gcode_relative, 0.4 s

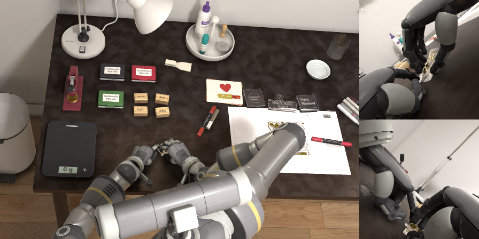R 514 -351 782, 61 -7 -79, 78 -8 62, 10, tips 12 28 105, 18 51 105, 3 50 105, -11 50 102, -23 52 92. L 543 -313 745, 4 -39 -92, -35 86 -38, 0, tips 27 -65 80, 24 -94 101, 5 -33 54, -8 -32 50, -18 -32 46. Camera -20 426 2360, 31 -48 -82, -72 -68 12

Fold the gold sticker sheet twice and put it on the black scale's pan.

T1 G91 G1 X-13.6 Y1.2 Z5.1 A0.0 B0.6 C0.0 S16.4
T1 M100 (thumb) 0.0 -2.8 -0.3
T1 M100 (index) 0.1 3.2 -0.2
T1 M100 (middle) 0.0 2.4 0.1
T1 M100 (ring) 0.0 3.3 0.0
T1 M100 (little) 0.0 3.3 0.0
T2 M100 (index) -0.3 1.2 0.8
